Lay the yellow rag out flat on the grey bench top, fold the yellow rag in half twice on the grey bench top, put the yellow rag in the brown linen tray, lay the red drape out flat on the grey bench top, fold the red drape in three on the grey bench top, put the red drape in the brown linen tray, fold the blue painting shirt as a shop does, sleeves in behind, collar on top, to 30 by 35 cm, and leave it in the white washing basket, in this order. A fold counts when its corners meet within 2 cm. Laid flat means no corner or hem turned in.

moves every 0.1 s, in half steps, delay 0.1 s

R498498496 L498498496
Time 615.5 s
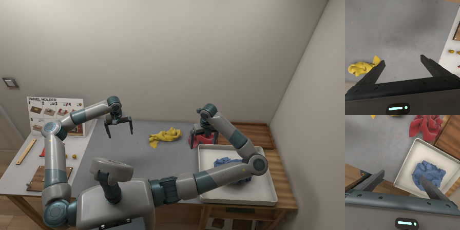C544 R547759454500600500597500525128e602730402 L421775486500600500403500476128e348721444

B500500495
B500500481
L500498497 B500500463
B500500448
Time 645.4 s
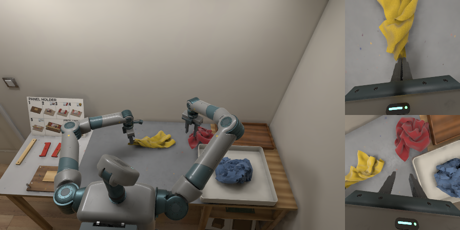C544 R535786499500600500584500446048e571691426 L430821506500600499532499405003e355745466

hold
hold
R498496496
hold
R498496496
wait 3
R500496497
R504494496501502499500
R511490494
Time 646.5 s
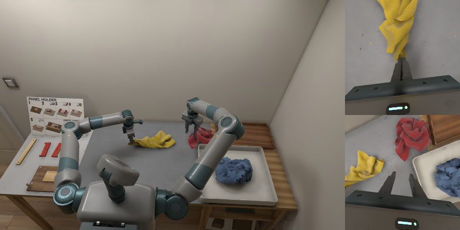C544 R535786499500600500584500446048e571691426 L430821506500600499532499405003e356745466

R518486492501502499500
R525482490503504497500
R531478490
R536472487501504496500
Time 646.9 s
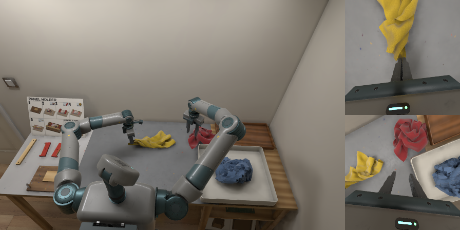C544 R538784498501600501583499445048e573689423 L430821506500600499532499405003e356745466

R542468484503506494500
R547464481503506494500e511480473
R554462476503508494500
R560460473503508494500
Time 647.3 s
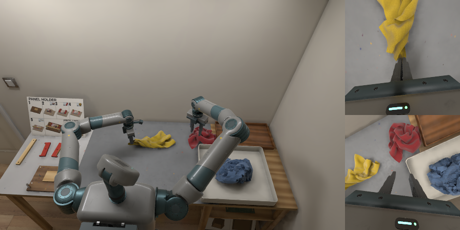C544 R544780496503600502582498443048e575687419 L430821506500600499532499405003e356745466

R564458469503508494500e516478458
R568456467503510494500
R570452461503510494500
R573452455503512494500e523480445
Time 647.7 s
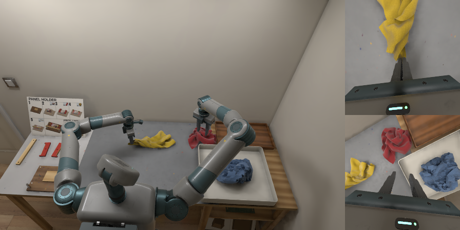C544 R556773491507600503579497438048e580683409 L430821506500600499532499405003e356745466

R577452451503512494500
R575454447503512494500e524482438
R577456443503512494500
R575458438501514496500e525488431
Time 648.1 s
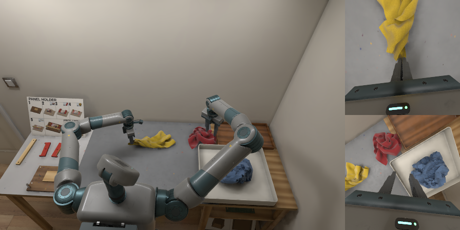C544 R567766484509599505575496434048e583681400 L430821506500600499532499405003e356745466

R575460433501514499500
R572464427501514499500e526496427
R569468425500512500500
R566474422500512500500e528506425
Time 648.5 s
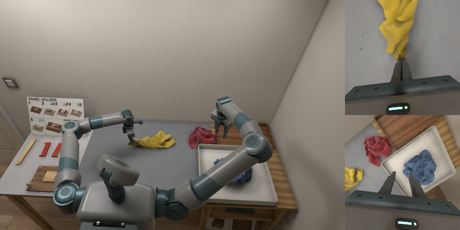C544 R581759473511599505569497428048e590680384 L430821506500600499532499405003e356745466

R561478421500512503500
R557486419500512503500e528518425
R551492420499512504500
R546498420500510506500
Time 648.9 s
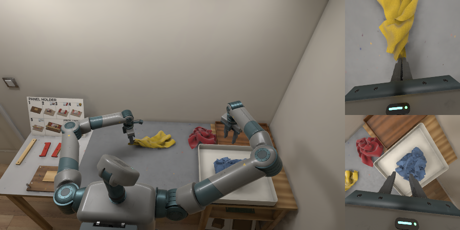C544 R591756460509599506564498423048e595683370 L430821506500600499532499405003e356745466

R539504422499508507500e528534431
R532510423498506509500
R526514427498506509500
R517520431498504511500
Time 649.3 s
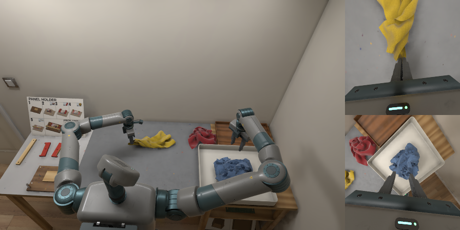C544 R597757449506600505561501421048e599688360 L430821506500600499532499405003e356745466

R510524436498502511500
R504528442498500511500e528562455
R497532446498498511500
R489534455499496513500e527570470
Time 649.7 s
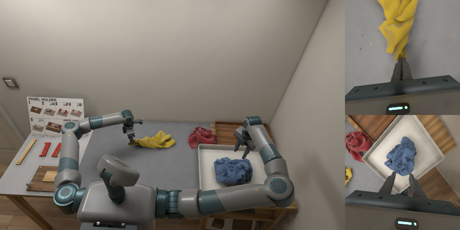C544 R600762438498600505559505420048e605700348 L430821506500600499532499405003e356745466

R484536461499494513500e526572478
R479536467498492511500e523576486
R475536474498490511500e521576495
R469534480498488511500e520576502
